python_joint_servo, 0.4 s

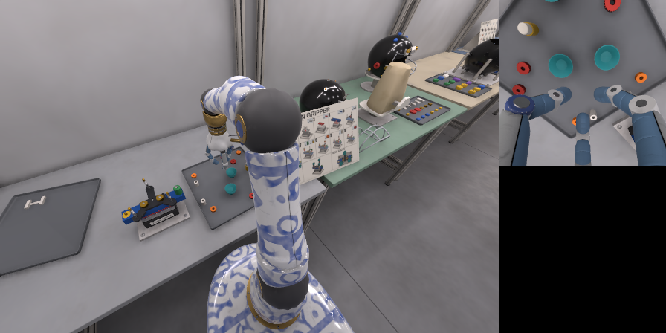R joints 15 19 10 98 -3 64 -115, 503 -51 138, 0 1 -100, -37 93 1, 32, tips 0 -24 147, 21 12 147, -21 12 146. Torso joints 513. Base. Head -30 47. Camera 9 111 657, 59 -34 -73, -50 -87 0
arm.servo_j([0.258, 0.326, 0.174, 1.712, -0.056, 1.111, -2.015])
arm.gripper.move(0.032)
arm.move_thumb(0.000, -0.024, 0.147)
arm.move_index(0.021, 0.012, 0.147)
arm.move_middle(-0.021, 0.012, 0.146)
torso.move(0.513)
base.move(0.000, 0.000, 0.000)
head.move(-0.524, 0.819)

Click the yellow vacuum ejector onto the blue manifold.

arm.servo_j([0.321, 0.412, 0.088, 1.642, -0.038, 1.088, -1.872])
arm.move_middle(-0.021, 0.012, 0.147)
